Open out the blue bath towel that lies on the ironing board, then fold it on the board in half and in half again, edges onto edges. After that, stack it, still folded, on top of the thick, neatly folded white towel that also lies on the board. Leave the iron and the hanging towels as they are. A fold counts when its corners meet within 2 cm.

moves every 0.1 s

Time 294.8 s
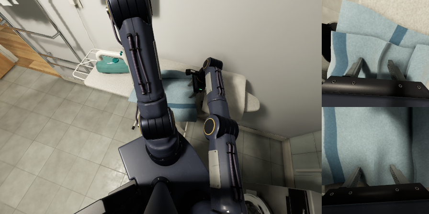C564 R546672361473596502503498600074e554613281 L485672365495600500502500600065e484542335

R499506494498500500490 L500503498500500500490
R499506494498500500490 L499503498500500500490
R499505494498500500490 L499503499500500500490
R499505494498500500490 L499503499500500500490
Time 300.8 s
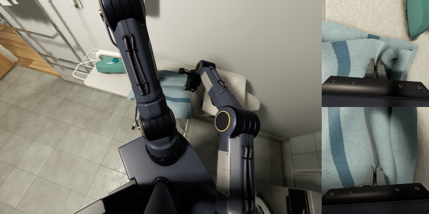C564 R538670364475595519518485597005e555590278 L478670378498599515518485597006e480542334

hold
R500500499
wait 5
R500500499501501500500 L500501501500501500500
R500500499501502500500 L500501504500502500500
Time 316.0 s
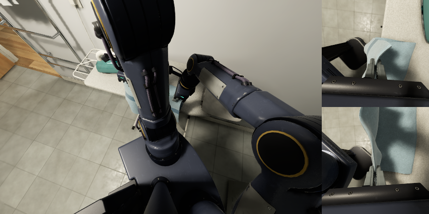C564 R518636327473596503528505596005e551549255 L464636348493600496528506596005e492526296

R510508520503500500500 L506508521503500500500
R508510519503500499500 L506510520503500499500
R507511519504500499500 L506512519504500499500
R506512517504500499500 L506512518504500499500
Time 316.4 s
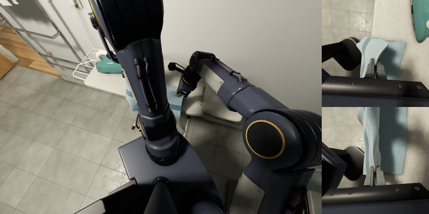C564 R522640336473596507527501596005e552555260 L467640357494600500527501596005e489528303

R505511515504501499500 L505511515504500499500
R504509512 L504508511503500499500
R503507508502500499500 L503506508
hold
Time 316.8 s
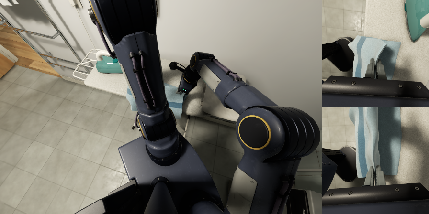C564 R524643342474596510528498596005e552559264 L469644363495600503527498596005e486529308

R500501500502500500500 L500501500502500500500
hold
hold
hold
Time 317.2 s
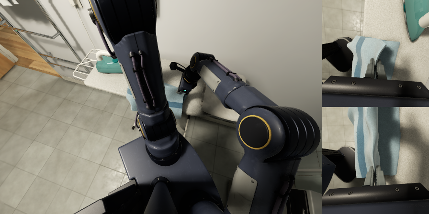C564 R524644342474596511528496596005e552559264 L469644363495600505527497596005e487529308

hold
hold
hold
hold
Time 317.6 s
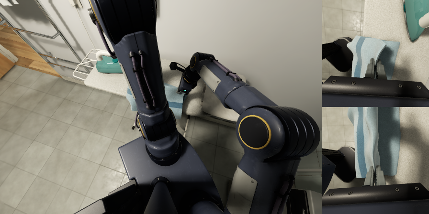C564 R524644342474596511528496596005e552559264 L469644363495600505527497596005e487529308

hold
hold
hold
hold
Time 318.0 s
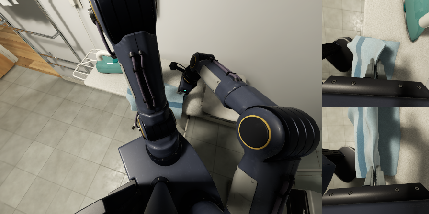C564 R524644342474596511528496596005e552559264 L469644363495600505527497596005e487529308

R501503503501500499500 L501504503501500499500
R502507508502500499500 L502507508502500499500
R503511513503500499500 L502510514503500499500
R505513516504500499500 L503513517503500499500
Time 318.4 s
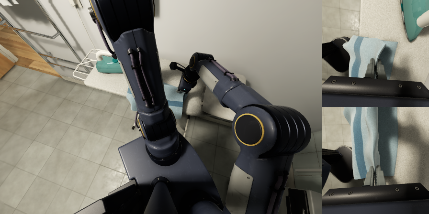C564 R525646346475596513528494596005e552562266 L469647367496600507527495596005e485530312

R505514517504500499500 L504515517503500499500
R505515517503500499500 L505515517504500499500
R505516516503500499500 L505515516504500499500
R505517516504500499500 L505516516504500499500
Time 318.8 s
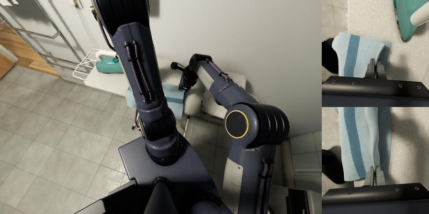C564 R527653353477596516527490596005e552569271 L471653374497599511527490596005e483534320

R504515514 L505515514
R504514512503500500500 L504514512503500500500
R503511509503500500500 L503511509503500500500
R502508506 L502507506
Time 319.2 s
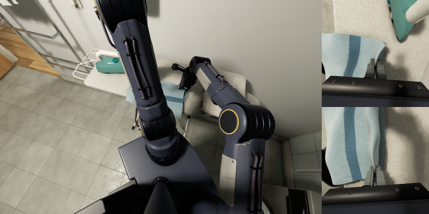C564 R529659359477595520527487595005e552576274 L473659380498599514527487595005e481537326

R501503503502500499500 L501504503501500499500
hold
hold
hold
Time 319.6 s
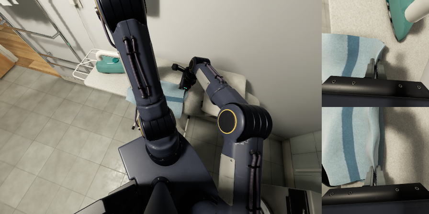C564 R529659360478595521527486595005e551577274 L474660381498599514527487595005e481538328

hold
hold
hold
hold
R499500500
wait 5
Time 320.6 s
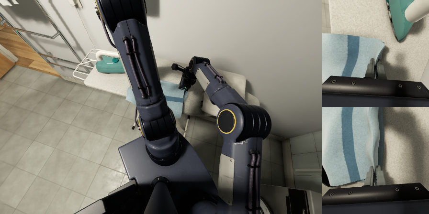C564 R529659360478595521527486595005e551577274 L474660381498599514527487595005e481538328

R499501500500502500500
R497502501500503500500 L500502499
R495503503501504500500 L499503500
R494503505501505500500 L499503500
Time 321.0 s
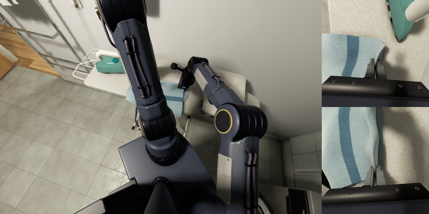C564 R528660361478595521531486594005e550578275 L473661381498599514527487595005e481538328

R495503505501506500500 L500503500
R495503505501506500500 L500503499
R497502503501504500500 L500502499
R498502502500503500500 L499502499
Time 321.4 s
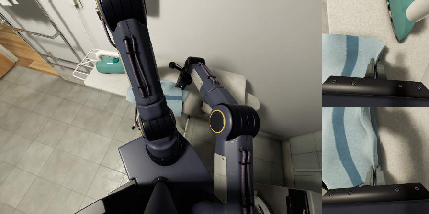C564 R526661364480595523538486591005e547580276 L474662381498599514527487595005e480539329

hold
hold
L500500499
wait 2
R499500499500500500521 L500500499500500500521
hold
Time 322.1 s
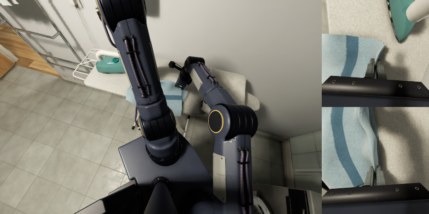C564 R526661364480595523539486591005e547581276 L473662382498599514527487595005e480539329

hold
L500501499501500500500
hold
hold
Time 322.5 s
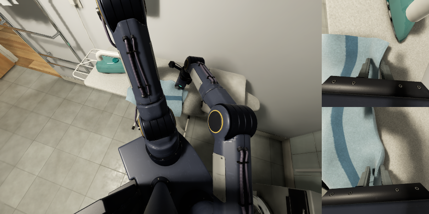C564 R526661364480595523539486591026e547581276 L474662382498599515527486595026e480539329

hold
hold
R500501499 Le496501499
R501503502 L501502502
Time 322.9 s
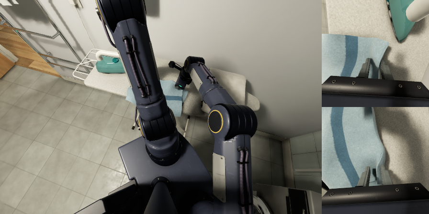C564 R526661364480595523539486591026e547581276 L474662382498599515527486595026e480539329

R502504504 L501504505
R501503503 L502503505
hold
hold
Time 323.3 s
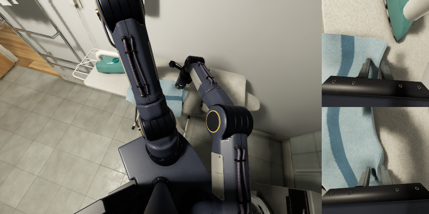C564 R526662366480595523539486591026e547584277 L474663384498599515527486595026e479540331

L499500498
R500499499500500500514 L499499499500500500514
R500493500 L500493500
R500485500 L500484500
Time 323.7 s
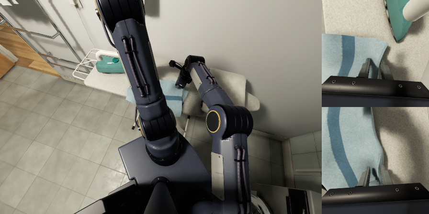C564 R526662366480595523539486591026e547584277 L474662384498599514527487595026e480540330

R501474499 L500474499
R501468496 L499468497
R500466490502499499500 L496466491501501500500
R500469482502497499500 L493469484503501499500
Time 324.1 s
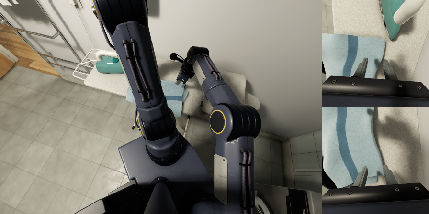C564 R527648365480595524538485591040e547576274 L474649382498599515528486595040e482534320

R500471476503496499500e502460479 L491471478503502499500
R501473474503496499500e502461477 L490473477503502499500
R500476475502497499500 L490475478502501499500
R500479478502498499500 L491478480502501499500
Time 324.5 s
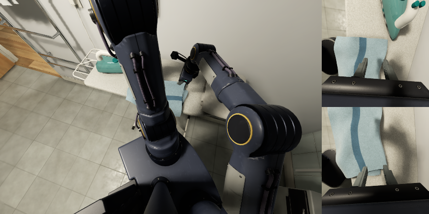C564 R527638357480594526533481592040e549560265 L470638375500598519530482594040e488528306

R500484483502498499500 L494484484
R500489488 L496489489501501500500
R500495493500499500500 L497495494
L499499497
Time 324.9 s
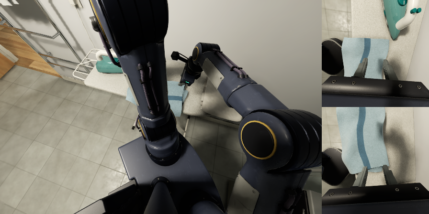C564 R527631350481594528531479593040e550553260 L468631370501598521531479593040e491527299

hold
hold
R499498494503499500520 L498498494503500498520
R499495488507498500500 L496496489506500496500
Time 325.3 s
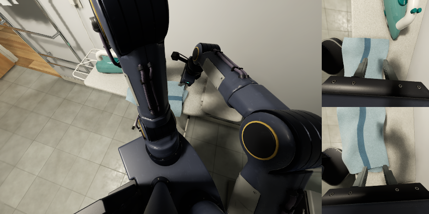C564 R527631349480594529530478593040e550552258 L467631368502597522531478593040e491526298

R498492481512498501500 L494493482510501494500
R498491476515498501500 L493491478512502492500
R498490474516497501500 L493490476513502492500
R498490474516497501500 L492490476513502492500e504499477
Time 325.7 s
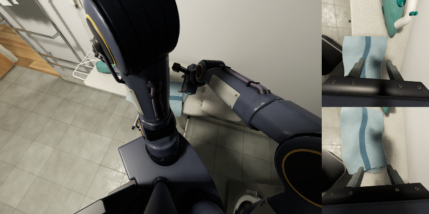C564 R526627341478586547527459587060e554541245 L465627361512592538529460587060e493526288

R498491475515497501500 L492491476513502492500e502500482
R498492476515497501500 L492492477513502492500e498501485
R498494475516497501500 L492494477513503492500e494502490
R500495475516497501500 L491496478513503492500
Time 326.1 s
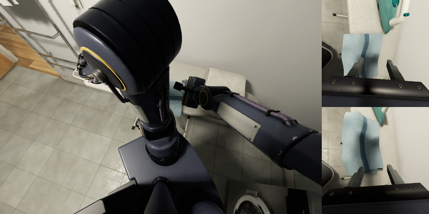C564 R525624332475574562525443578060e559535233 L462624352523582553526442578060e492526281

R501497478515496500500 L491498481513503493500
R501498480515496499500 L492499483513504493500
R501499482515496498500 L492499484513504493500
R501500481516495498500 L490499484514503494500e471505498
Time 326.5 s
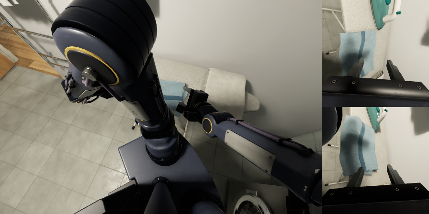C564 R526622322472556578519424562060e565534227 L458622344536564567521424561060e485527285

R501501481516495498500 L490500484514503494500e463510471
R502501480515496499500 L491502483513504493500e459516457
R502502480515495499500 L490503483513504493500e460521456
R502502481515495498500 L490503484512503494500
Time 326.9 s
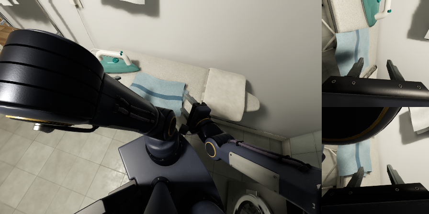C563 R526622314467538586513411544060e571535227 L454622337546545577516411543060e468533270

R502502482515496498500 L491502485512503494500
R502502484513496499500 L493502486511503494500
R501502488510497499500 L495502489508503496500
R502501491507498500500 L496501492506502497500
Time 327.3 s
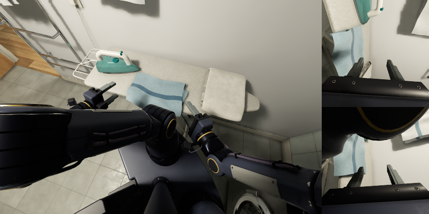C563 R527622307463523590509404528060e575539232 L450622332552528581509404527060e456544257

R501501495504499500500 L498501496
hold
hold
hold
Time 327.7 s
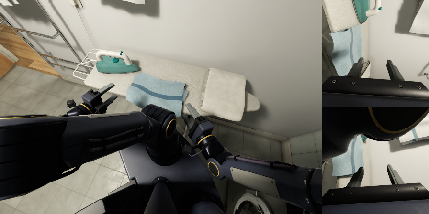C564 R527622306462519590508403524060e576541234 L450622331553525581508403525060e455545255

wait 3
R501502500
hold
R501501499
hold
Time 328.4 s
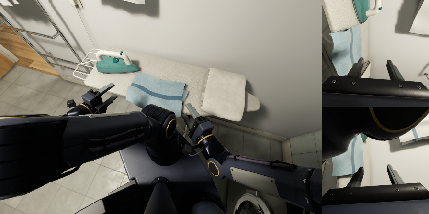C564 R527622306462519590508403524060e576541234 L450622331553525581508403525060e455545255

hold
R500504500e502503498 L500504500
R500510500e502508498 L500509500e501507502
R501516499e500513497 L501515499e502513502
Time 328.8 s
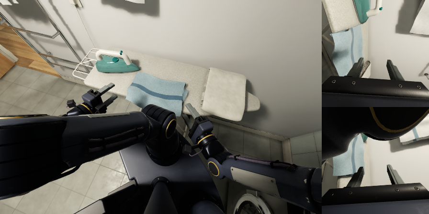C563 R527623306462520590508403524060e577541234 L449623331553525581508403525060e454545255

R501520499e499517498 L501520499e502517501
R500525499e500522502 L501525499e499522499
R500527500e501524505 L500527500e497524498
R500525500e500522502 L500525500e499522499
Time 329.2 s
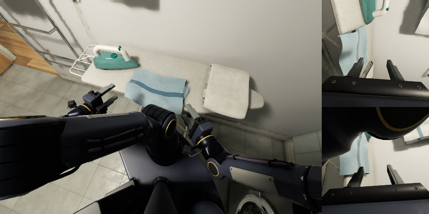C563 R527624306462519590508403524060e577542236 L450624331553525581508403525060e453546254

R501522499e500520498 L500522500e501520501
R501522499e500519497 L501521499e502519501
R501522499e500519498 L501521499e502519501
R500521500e499519497 L500521499e502519501
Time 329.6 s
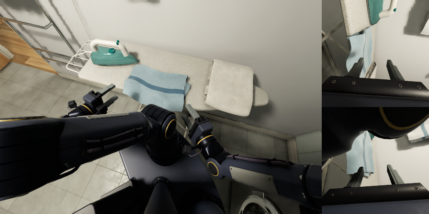C563 R527624306462519590508403524060e577542236 L450624331553525581508403525060e453547254

R500520500e499518497 L500520500e502519501
R500522499e499520498 L500522500e501520501
R500522499e500520498 L501522499e501520501
R501521499e500519497 L501521499e502519501
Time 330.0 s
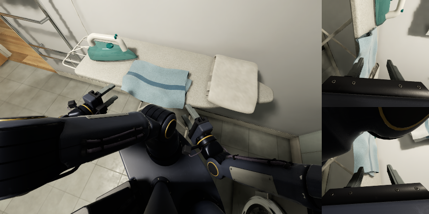C564 R527624306462519590508403524060e577543236 L450624331553525581508403525060e453548254

R501522500e499519498 L501521499e502519500
R500522500e499519498 L500521500e502519501
R500522499e500520498 L500522500e501520501
R501521499e500519497 L500522500e501520501
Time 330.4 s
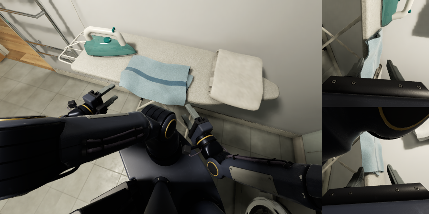C564 R527624306462519590508403524060e577542236 L450624331553525581508403525060e453546255

R501519499e499517495 L500519499e503518501
R500515500e498514490 L500514499e507514503
R500509500e498508491 L501508499e506508503
hold
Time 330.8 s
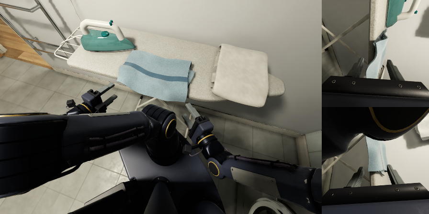C564 R527622306462519590508403524060e577541233 L450622331553525581508403525060e455545255

hold
L500502500
hold
hold
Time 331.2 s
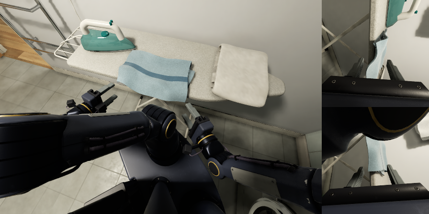C564 R527622306462519590508403524060e577541234 L450622331553525581508403525060e455545255

R500498502497501500460
R499493506493503500460
R498487510490505501460
R498484512487506501460
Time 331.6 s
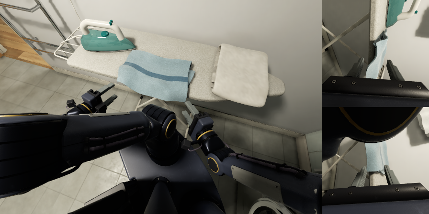C563 R527619309465527590510406532039e572536227 L450622331553525581508403525060e455545255

R497483513485506501461
R498484514485506501500
R499487516485507501500
R499491518485507501500
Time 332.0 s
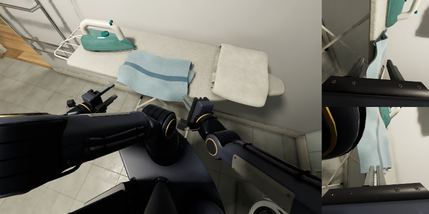C563 R526612315473546585516416551000e564530216 L450622331553525581508403525060e455545255

R498495519485505501500
R500498521485505500500
R501502523485505499500
R501504524485504499500
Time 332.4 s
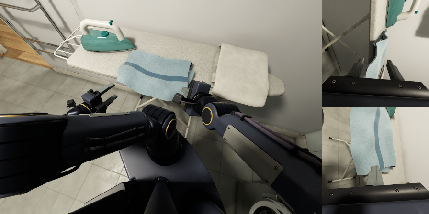C563 R525610323478562576520427565000e553529219 L450622331553525581508403525060e455545255

R502505525485505500500
R502506525485505500500
R501508522486504499500
R502512517488504499500
